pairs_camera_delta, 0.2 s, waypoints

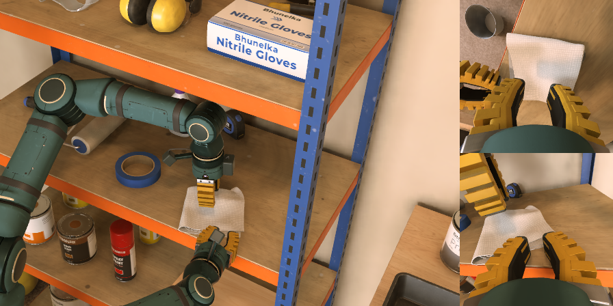R -17 184 1409, 29 -47 83, 95 25 -19, 20. L -46 89 1442, 1 78 63, 16 -62 77, 33. Camera 2006, 4 -78 -63

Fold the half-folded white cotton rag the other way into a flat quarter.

R: position x=-3 y=-5 z=+7 rotation rx=+0.0 ry=+1.6 rz=+0.4 grip=-3 | L: position x=+0 y=+0 z=+0 grip=-2
